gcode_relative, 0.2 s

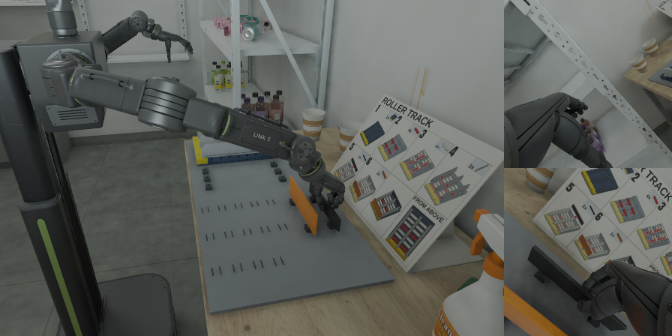R 644 -436 43, 0 0 -100, 100 -7 0, 7, tips 13 29 104, 20 47 105, 5 48 105, -8 34 55, -18 33 50. L 389 440 280, 31 0 -95, -95 0 -31, 81, tips 13 10 103, 18 -89 104, 3 -90 105, -11 -90 102, -24 -88 86. Base. Camera 252 -1100 541, 25 85 -46, 96 -28 0

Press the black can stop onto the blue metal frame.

T1 G91 G1 X0.0 Y0.0 Z0.0 A0.0 B0.0 C0.0 S0.0
T1 M100 (thumb) 0.2 2.0 -0.1
T1 M100 (index) 0.1 -3.1 0.1
T1 M100 (middle) 0.0 -3.4 0.1
